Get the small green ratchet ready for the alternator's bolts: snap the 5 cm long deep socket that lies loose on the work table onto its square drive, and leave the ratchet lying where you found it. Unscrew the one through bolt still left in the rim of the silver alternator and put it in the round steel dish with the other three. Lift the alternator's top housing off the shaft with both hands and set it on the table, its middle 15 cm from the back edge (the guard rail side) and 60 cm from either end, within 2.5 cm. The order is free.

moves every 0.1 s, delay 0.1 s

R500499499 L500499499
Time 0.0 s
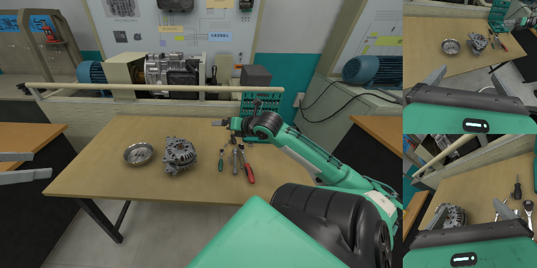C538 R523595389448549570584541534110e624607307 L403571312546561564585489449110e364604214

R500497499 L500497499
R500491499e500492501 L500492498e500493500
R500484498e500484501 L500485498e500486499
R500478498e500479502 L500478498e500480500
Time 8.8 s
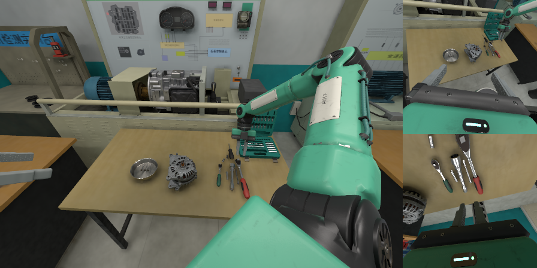C538 R549639386493588452599500484022e591529355 L403571311546561564585489449110e364604213

R519495496500503500500e527514486
R517497495499503500500e526519487
R514500493498503500500e524523488
R510503492e521525489
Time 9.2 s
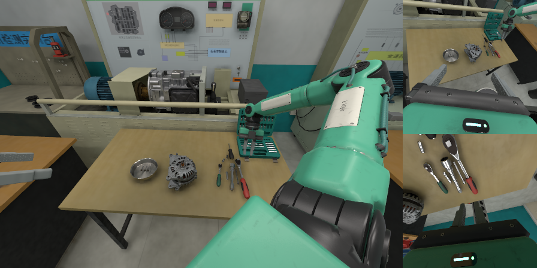C538 R557638385490587452598500479022e603535348 L403571311546561564585489449110e364604213

R506505492499501501500e519529490
R501507492498500501500e517534491
R497508492e513538494
R492509493498499500500e508538497
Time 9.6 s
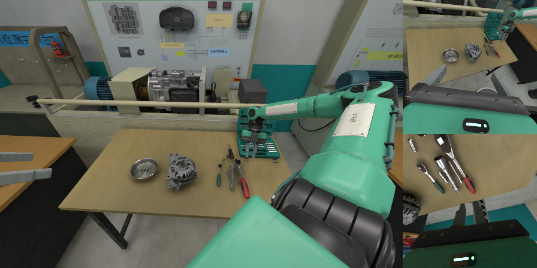C538 R558641383488586450598501478022e612546344 L403571311546561564585489449110e364604213

R487509494498498501500e504538499
R485509494499497501500e501538499 Le500502502
R482507496500497500500e498536501
R479504498500496500500e494533503
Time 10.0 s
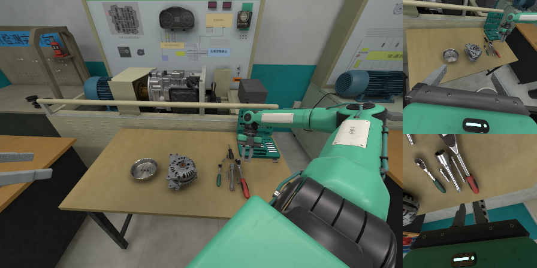C538 R553645381489585448598501481022e614561343 L403571311546561564585489449110e364604213

R479504498500496500500e491531505
R479503499501496500500e489525507
R479501500501496500500e488523507
R480499501501497499500e487519508
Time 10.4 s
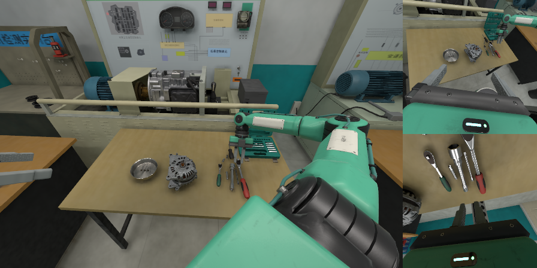C538 R542647381493585448599501488022e610575345 L403571311546561564585489449110e364604213

R483499500501497499500
R485498500502497500500
R488498500
R491498500501499500500
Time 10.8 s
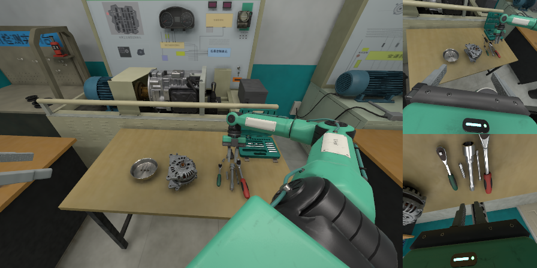C538 R537647382496586450600500492022e606579347 L403571311546561564585489449110e364604213

R495498500
R498499499
hold
hold
hold
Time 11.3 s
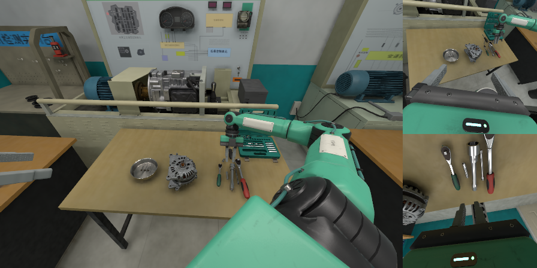C538 R535646382496586450600500492022e605581348 L403571311546561564585489449110e364604213

hold
hold
R500500499
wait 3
R501518499
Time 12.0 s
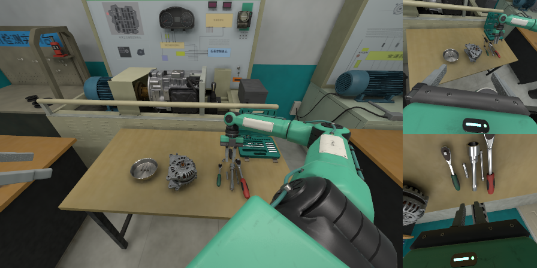C538 R535647382496586450600500492022e605581348 L403571311546561564585489449110e364604213

R501537500
R501545501
R501541501
R500525499
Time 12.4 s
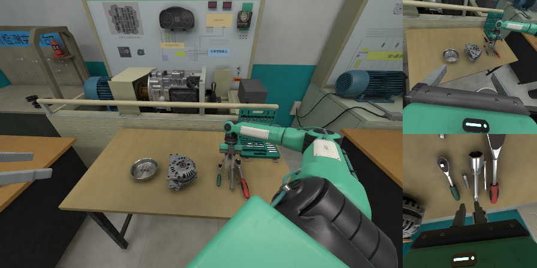C538 R535662383496586449600500492022e602588348 L403571311546561564585489449110e364604213

R500507499
hold
hold
hold
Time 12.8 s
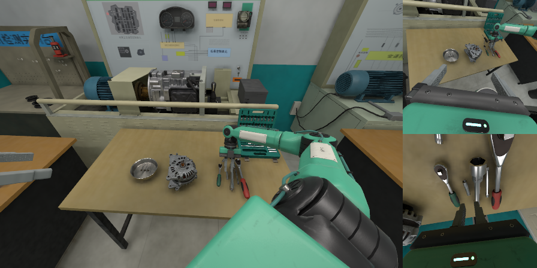C538 R535667383496586450600500492022e600591348 L403571311546561564585489449110e364604213

hold
hold
R500516498500499499500e492508502
R500532498500498499500
R499530498
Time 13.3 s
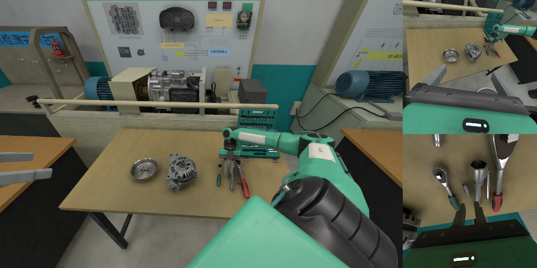C538 R535674383497586450600500494022e598595348 L403571311546561564585489449110e364604213

R500518498501499500500
R503519498
R505522498
R507522497
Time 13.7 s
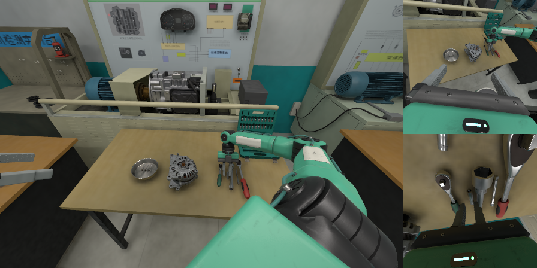C537 R534676385497587450600500494020e597597350 L403571312546561564585489449110e365605215

hold
R501501500500500500500 L501499499
hold
R501501500 L499500499
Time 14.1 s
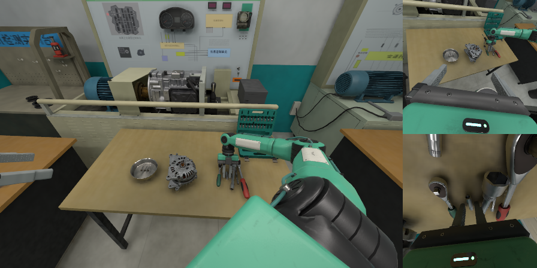C538 R534680384497586448600500495022e595599349 L403571311546561564585489449110e364604213

hold
L501499499
R501500500
R501499500
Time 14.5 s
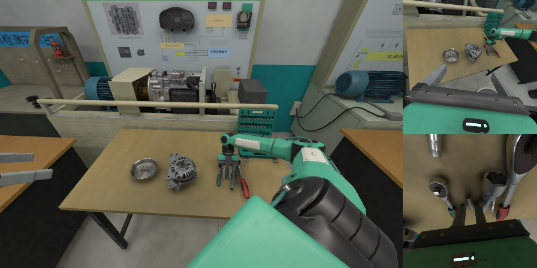C538 R534680383497586449600500495022e595599348 L403571311546561564585489449110e364604213

R501498499
hold
L500499498
R501497500502500499500
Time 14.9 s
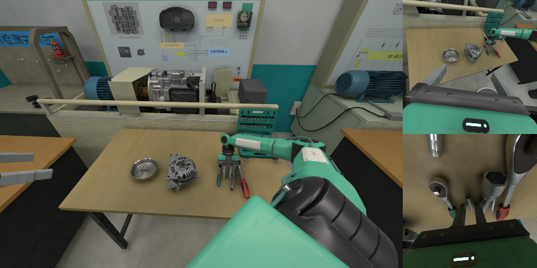C538 R534680383498586449600500495022e596599348 L403571311546561564585489449110e364604213

R501497501
R501498500502501500500
R501500499
hold
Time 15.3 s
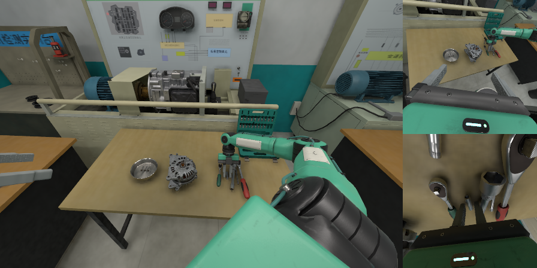C538 R535679384498587451600499494022e596598348 L403571311546561564585489449110e364604213

hold
R499499499500500500479
hold
hold
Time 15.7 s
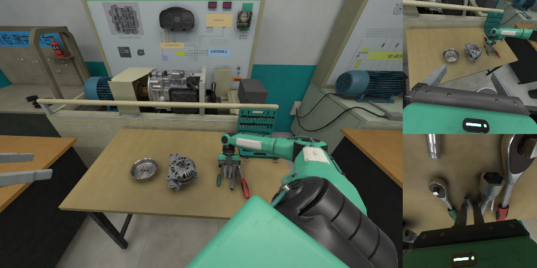C538 R534680384498587451600499494011e596598348 L403571311546561564585489449110e364604213

hold
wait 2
R500491499
R500483500501500500500
R499477503508500499500
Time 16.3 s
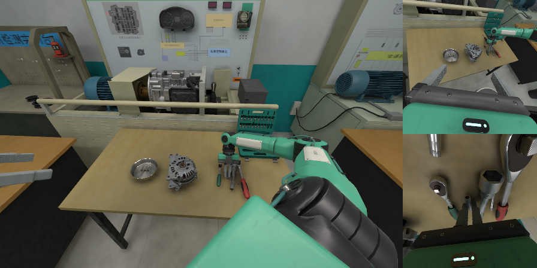C538 R534677384498587452600499494010e597596348 L403571311546561564585489449110e364604213

R497476506514500498500
R497483505514500499500
R498492504511501499500
R499497504508501499500
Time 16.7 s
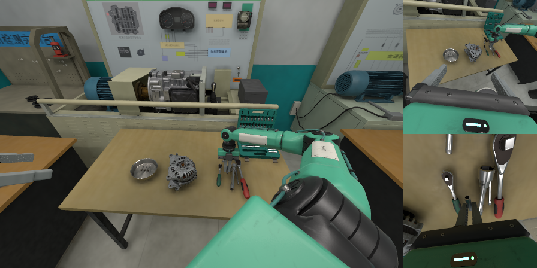C538 R533670386500595469600498493010e603588347 L403571311546561564585489449110e364604213

R499498503507500500500
R499498502507500500500
R499497502507501499500
R498497502507500499500
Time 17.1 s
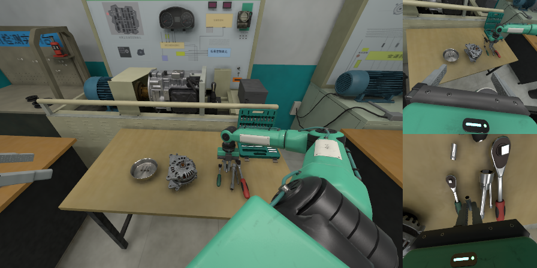C538 R533669388500598479600498492010e604586347 L403571311546561564585489449110e364604213

R498497502508500499500
R499498503508501499500
R499498503508500499500
R499498503508500499500
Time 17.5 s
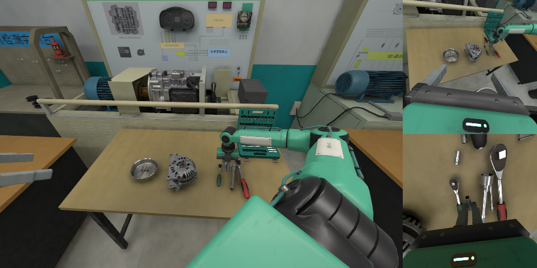C538 R532669389501599489600498491010e605584346 L403571311546561564585489449110e364604213

R499498503509501499500
R499498503509501499500
R498497503510500499500
R498497504510500499500
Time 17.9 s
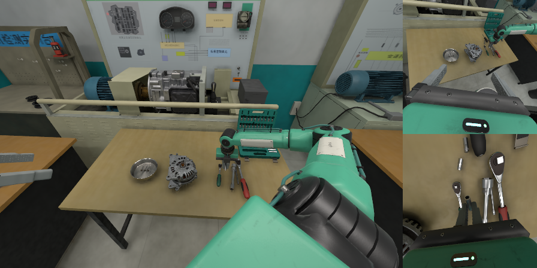C538 R532669391503600503599497490010e607583346 L403571311546561564585489449110e364604213

R498497504510500499500
R498497504510500499500
R498498504511500499500
R498498503511501499500
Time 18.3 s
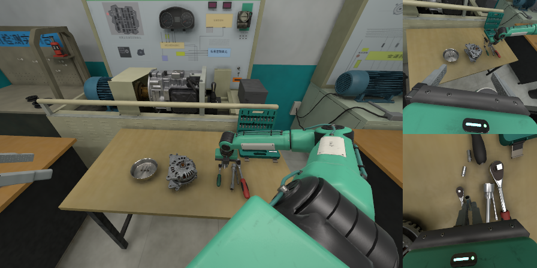C538 R531668394504598518599498490010e607582346 L403571311546561564585489449110e364604213

R498497504511501499500
R498497504511500499500
R498497504511500498500
R498497503511500498500
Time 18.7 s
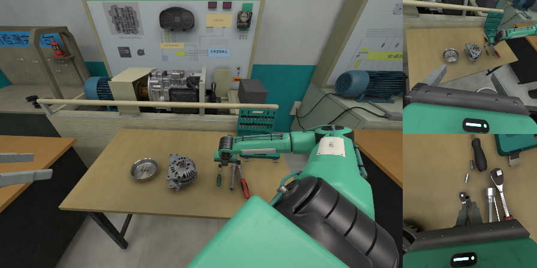C538 R530667396506594534599498488010e608582345 L403571311546561564585489449110e364604213

R499497503511501499500
R499497504511501499500
R498497504511500499500
R498497504511500499500
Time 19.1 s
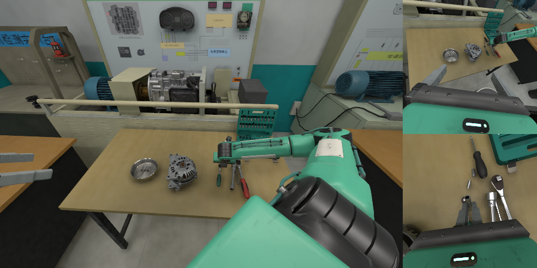C538 R529667398508587549599498487010e607584345 L403571311546561564585489449110e364604213

R498496503511501498500
R498496503511501498500
R498497503510500499500
R499497503510500499500
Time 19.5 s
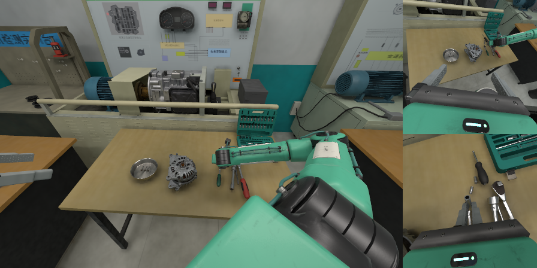C538 R528666401510577564599498486010e606588344 L403571311546561564585489449110e364604213

R499497503510500499500
R499497503509501499500
R498497502508501499500
R499497502508500499500
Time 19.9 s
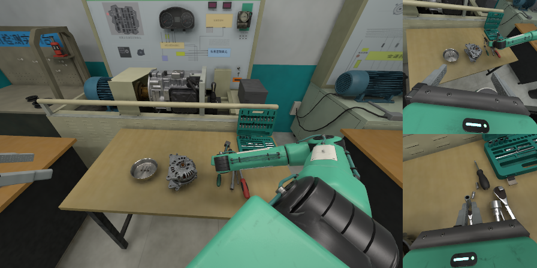C538 R528665402512568572599499485010e606591344 L403571311546561564585489449110e364604213

R499498501508500499500
R499498501507500499500
R499498501507500499500
R498502503509501499500
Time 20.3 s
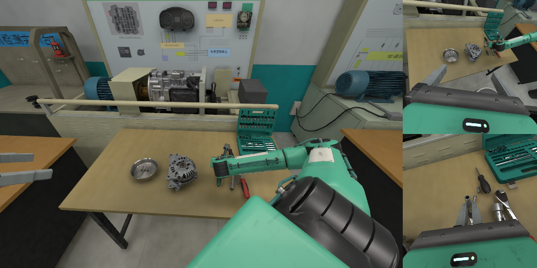C538 R527664403513560579599500484010e605594343 L403571311546561564585489449110e364604213

R498505503511501498500
R499506501508500499500
R499506499
R500503499501500500500
